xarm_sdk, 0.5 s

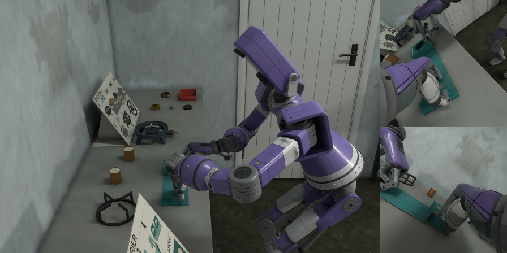R 502 -60 46, 66 4 -75, 75 3 66, 0, tips 21 44 80, 17 48 125, 6 44 75, -10 40 66. L 512 144 9, 0 16 -99, -1 99 16, 18, tips 17 -24 106, 17 -71 109, 6 -44 74, -10 -40 67. Base. Camera 470 1374 946, 0 -89 -45, -100 1 -3
right.set_servo_cartesian([501.6, -59.8, 45.8, 139.0, -0.6, 93.0])
right.set_gripper_position(0)
right.move_thumb(21.1, 44.0, 80.2)
right.move_index(17.0, 48.2, 124.6)
right.move_middle(5.8, 43.7, 74.5)
right.move_ring(-10.4, 40.0, 66.4)
left.set_servo_cartesian([512.4, 143.6, 8.7, 170.9, 0.1, -179.4])
left.set_gripper_position(163)
left.move_thumb(16.9, -23.7, 106.2)
left.move_index(16.6, -70.7, 108.7)
left.move_middle(6.0, -43.6, 74.2)
left.move_ring(-10.4, -40.3, 66.6)
base.move(0.0, 0.0, 0.0)

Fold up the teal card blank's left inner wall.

right.set_servo_cartesian([501.3, -59.7, 35.8, 140.0, -0.3, 93.0])
right.move_thumb(21.2, 44.6, 79.8)
right.move_index(18.9, 36.1, 119.9)
right.move_ring(-10.4, 40.0, 66.3)
left.set_servo_cartesian([513.7, 133.2, 0.9, 182.4, 0.1, -179.2])
left.set_gripper_position(126)
left.move_thumb(16.9, -26.7, 104.2)
left.move_index(16.6, -69.8, 108.1)
left.move_middle(6.0, -43.7, 73.7)
base.move(0.0, 0.1, 0.0)
